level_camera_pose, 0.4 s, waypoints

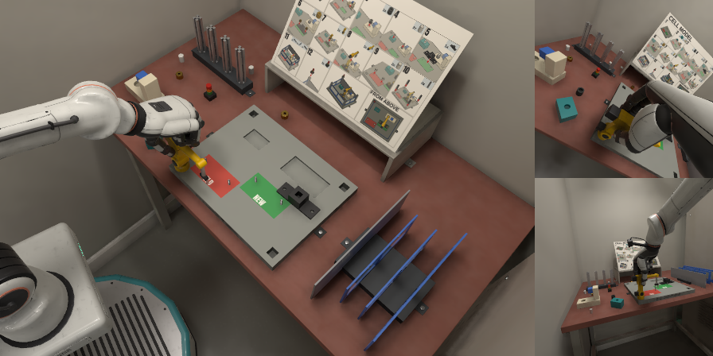R -209 833 615, 4 100 2, 72 -4 69, 21, tips 22 45 176, 34 87 178, 9 87 177, -14 61 79, -31 59 73. Base. Camera 956, 0 85 53, 100 0 0
R448708404504600502572496569021t500500500i500500500m500500500r500500500l500500500 B500500500

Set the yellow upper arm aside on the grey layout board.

R448708404504600502572496569026t500497500i500504500m500504500l501500500
